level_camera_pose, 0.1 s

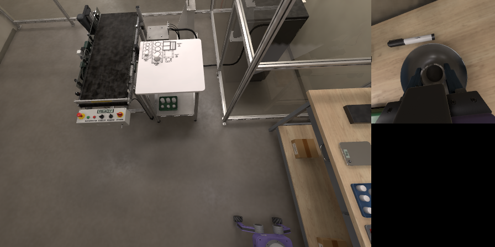R 1530 1130 -751, 50 87 -6, -12 0 -99, 51. Base. Camera 1223, -3 93 36, 100 4 0
R882783062550587494488500401051 B500500500

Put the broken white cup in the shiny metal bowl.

R882784062550587494488500401045
